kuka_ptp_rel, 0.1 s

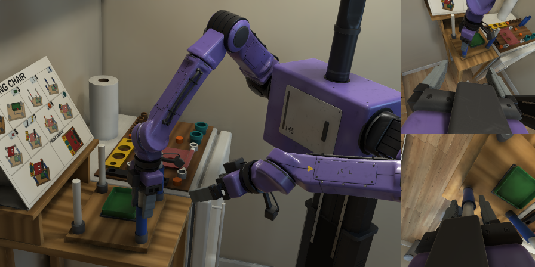R joints 135 -13 4 96 19 -39 16, 539 -157 980, 9 0 -100, -1 -100 0, 50. L joints 118 57 60 120 -39 -33 -31, 474 46 1139, 20 -79 -57, -97 -24 0, 94. Torso joints 835. Base. Camera 1059 784 1735, -53 -72 -44, -82 56 7

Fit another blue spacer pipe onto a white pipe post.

R: PTP_REL {A1 1.55, A2 0.18, A3 0.19, A4 0.27, A5 0.27, A6 -1.48, A7 0.49}
